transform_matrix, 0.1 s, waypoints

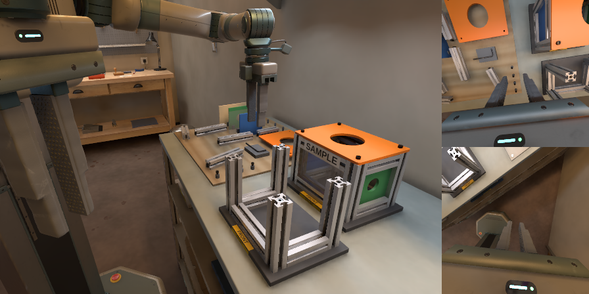R 466 -280 273, 0 0 -100, 0 -100 0, 20. L 535 302 184, 1 -1 -100, 66 -75 1, 44. Base. Camera 671 -416 422, -30 86 -41, 95 32 -3
right matrix: 1.000 0.001 0.000 0.466 0.001 -1.000 0.001 -0.280 0.000 -0.001 -1.000 0.273; gripper: 0.020
left matrix: 0.751 0.660 0.009 0.535 0.660 -0.751 -0.005 0.302 0.003 0.010 -1.000 0.184; gripper: 0.044
base: 0.000 0.000 0.000

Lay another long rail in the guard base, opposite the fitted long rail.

right matrix: 1.000 0.000 -0.001 0.466 0.000 -1.000 0.000 -0.280 -0.001 0.000 -1.000 0.273
left matrix: 0.741 0.672 0.001 0.470 0.672 -0.741 0.003 0.418 0.003 -0.001 -1.000 0.147
